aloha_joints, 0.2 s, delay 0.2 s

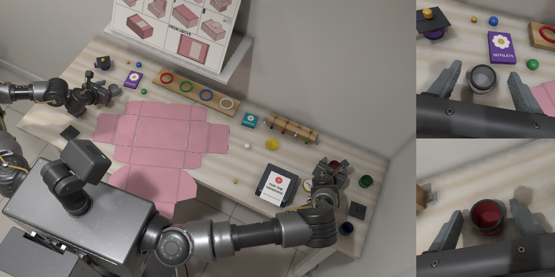R joints -66 118 15 81 7 -14 -56, 638 -654 800, 80 -17 -58, -21 -98 0, 71. L joints 80 58 -98 120 -27 -51 -66, 615 295 833, 83 -10 -55, -12 -99 0, 71. Torso joints 603. Camera -146 -412 2138, 46 16 -87, 38 -93 3
[1.404, 1.007, -1.708, 2.089, -0.477, -0.893, -1.146, 0.64, -1.148, 2.061, 0.256, 1.419, 0.131, -0.243, -0.969, 0.64, 0.603]

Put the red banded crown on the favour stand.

[1.400, 1.003, -1.708, 2.085, -0.471, -0.894, -1.150, 0.67, -1.148, 2.061, 0.256, 1.418, 0.131, -0.243, -0.969, 0.73, 0.603]
